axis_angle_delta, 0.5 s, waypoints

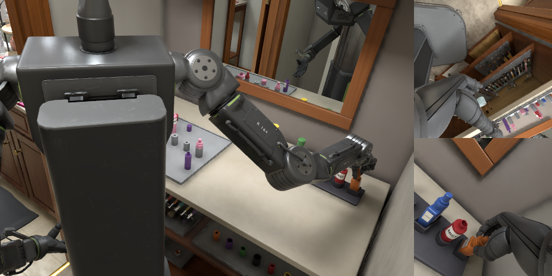R 76 -793 918, -3 -19 -98, 52 -84 14, 16, tips 13 24 105, 21 52 106, 5 54 105, -8 34 52, -18 33 47. L 146 114 815, 64 -73 22, -5 25 97, 81, tips 13 10 103, 18 -89 104, 3 -90 105, -11 -90 102, -24 -88 86. Base. Camera -620 -2 1621, 78 -28 -56, -28 -96 8

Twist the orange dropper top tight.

right position: -0.3 -1.0 -0.8; rotation: 0.99 -0.15 0.00 8.3; gripper: 0.2; thumb: 0.1 1.2 -0.3; index: -0.1 -0.6 -0.2; middle: 0.0 -0.4 -0.1; ring: 0.0 0.0 -0.4; little: 0.0 0.1 -0.3
left position: 0.0 0.0 0.0; index: 0.0 0.0 0.0
base: 0.0 0.0 0.0
